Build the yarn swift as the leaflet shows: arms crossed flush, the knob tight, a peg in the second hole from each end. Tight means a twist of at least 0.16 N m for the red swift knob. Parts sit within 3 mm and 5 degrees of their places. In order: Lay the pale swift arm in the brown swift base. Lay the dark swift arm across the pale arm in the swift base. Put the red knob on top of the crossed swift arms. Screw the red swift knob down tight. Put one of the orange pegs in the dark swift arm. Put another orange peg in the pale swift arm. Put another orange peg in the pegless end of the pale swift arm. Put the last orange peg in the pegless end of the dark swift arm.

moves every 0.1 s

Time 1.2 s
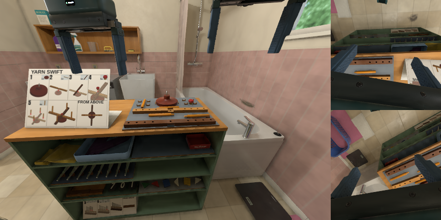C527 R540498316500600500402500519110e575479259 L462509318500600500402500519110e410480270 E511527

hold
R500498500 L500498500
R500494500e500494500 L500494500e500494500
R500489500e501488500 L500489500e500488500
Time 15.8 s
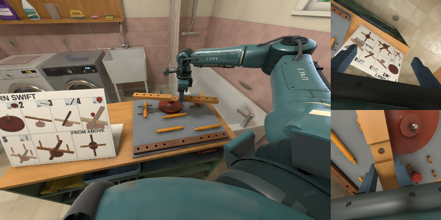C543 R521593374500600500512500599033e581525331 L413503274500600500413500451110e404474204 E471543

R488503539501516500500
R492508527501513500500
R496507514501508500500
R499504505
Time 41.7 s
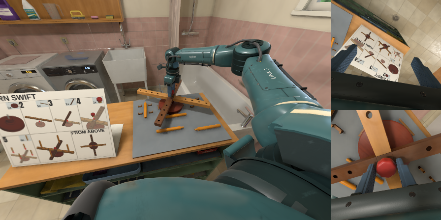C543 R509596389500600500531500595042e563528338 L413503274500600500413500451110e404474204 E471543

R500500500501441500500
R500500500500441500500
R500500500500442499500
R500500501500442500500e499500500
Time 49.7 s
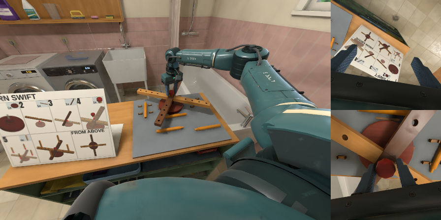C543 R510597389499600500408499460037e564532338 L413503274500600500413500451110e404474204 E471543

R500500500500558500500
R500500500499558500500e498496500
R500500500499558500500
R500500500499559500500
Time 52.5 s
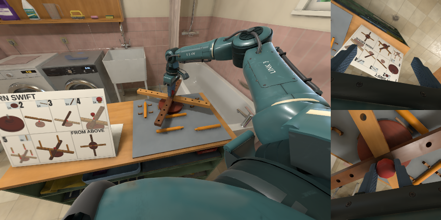C543 R510597389499600500446500416033e560520337 L413503274500600500413500451110e404474204 E471543

hold
R499500499500501500500
hold
hold
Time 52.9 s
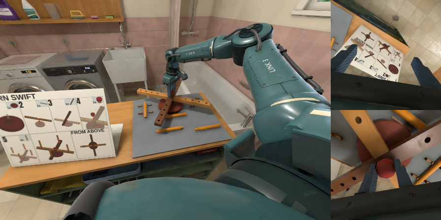C543 R510597389499600501441500419033e559519337 L413503274500600500413500451110e404474204 E471543

R499500499500476500514e505508501
R499500499500453500509
R499500500500441500500
R500500501500441500500
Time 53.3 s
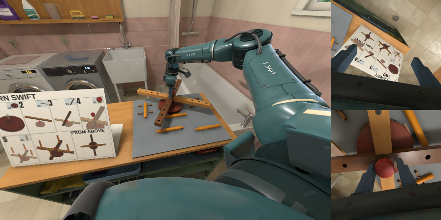C543 R509597389499600500490500401042e561522337 L413503274500600500413500451110e404474204 E471543

R501500500500441500500
R501500500501442500500
R500500500501441500500
R500500500501442500500
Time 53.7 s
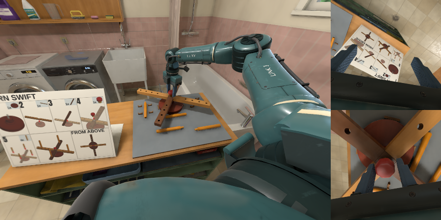C543 R509597389499600500567500426042e562525338 L413503274500600500413500451110e404474204 E471543

R500500500500441499500
R500501500500441499500e499501500
R500500501501441500500
R500499501501442500500
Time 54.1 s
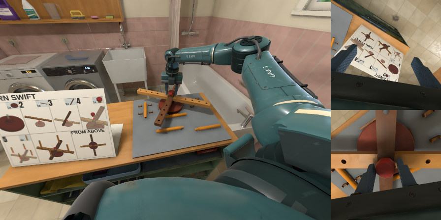C543 R509597389500600500600500501042e562526338 L413503274500600500413500451110e405474204 E471543

R500500500500442500500
R500500500500442500500
R500500500500441500500
R500500500500441500500
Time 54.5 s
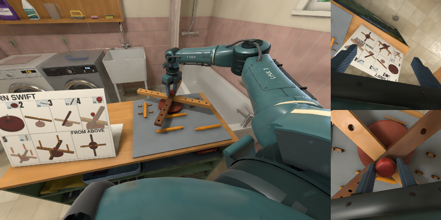C543 R509597389500600500567500574042e563528338 L413503274500600500413500451110e405474204 E471543

R500500500501442500500e501499500
R501501500501442500500
R500500500500441500500
R500500500500441499500
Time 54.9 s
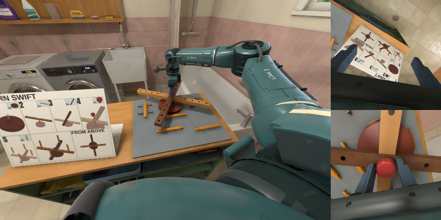C543 R509597389500600501490499599042e564529338 L413503274500600500413500451110e404474204 E471543

R500500500500441499500
R500500500500442500500
R500500500500442500500
R500500500501441500500
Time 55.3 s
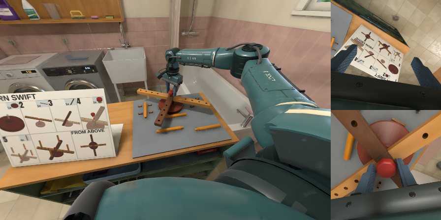C543 R510597389499600501426499567042e564531338 L413503274500600500413500451110e404474204 E471543

R500500500500442500500e500501500
R500500500500441500500
R499500500500442500500
R500501500501445500500
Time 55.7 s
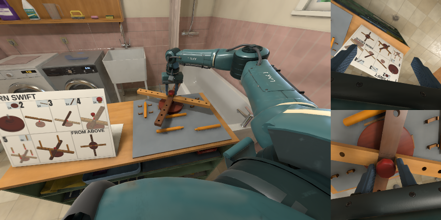C543 R510597389499600500402499480042e565532338 L413503274500600500413500451110e405474204 E471543

R500500500501465500500
R500500500500486500500
hold
hold
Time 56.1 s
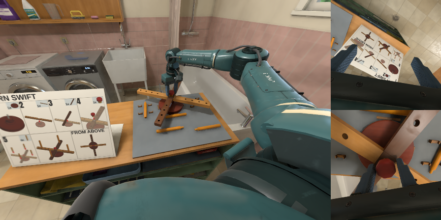C543 R510597389498600500413499450042e565532338 L413503274500600500413500451110e404474204 E471543

R500500500500523500483e498497501
R500500500499547500500
R500500500499558500500
R500500499499558500500
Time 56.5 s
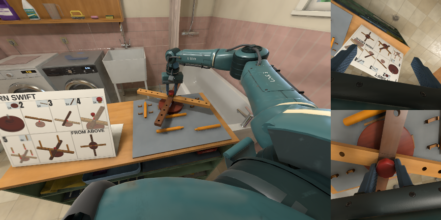C543 R510597389499600500400499500034e564532338 L413503274500600500413500451110e404474204 E471543

R500500499499559500500e499496500
R500500499499558500500
R500500499499559500500
R500500499499559500500
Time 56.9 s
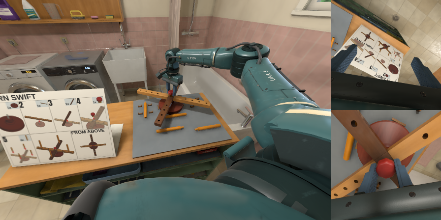C543 R509597389499600501433499574034e564530338 L413503274500600500413500451110e405474204 E471543

R500500499499559501500e500497500
R500500499499558501500
R500500499498558500500
R500500499498559500500e497494500
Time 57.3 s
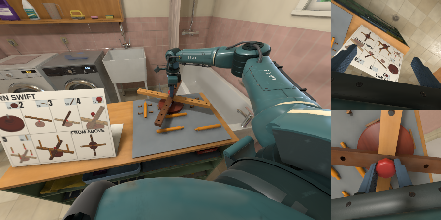C543 R509597389499600501509499600034e564529338 L413503274500600500413500451110e405474204 E471543

R500500499498559501500
R500500499498558501500
R500500499498558501500
R500500499498559501500
